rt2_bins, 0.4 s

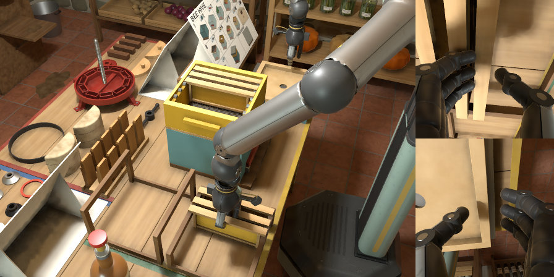R 372 -365 115, -2 -6 -100, -9 -99 6, 41, tips 0 -30 145, 23 29 146, 0 29 147, -23 29 147. L 438 507 102, 0 -5 -100, 8 100 -5, 25, tips 0 23 144, 23 -20 146, 0 -20 146, -23 -20 146. Base. Camera 285 1189 1084, 21 -69 -69, -96 -28 -1

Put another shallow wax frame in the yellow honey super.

0 128 128 128 128 128 128 170 128 128 128 128 128 128 128 128 128 128 128 128 128 128 122 128 128 128 211 128 123 128 128 127 128 128 127 128 128 128 128 128 128 128
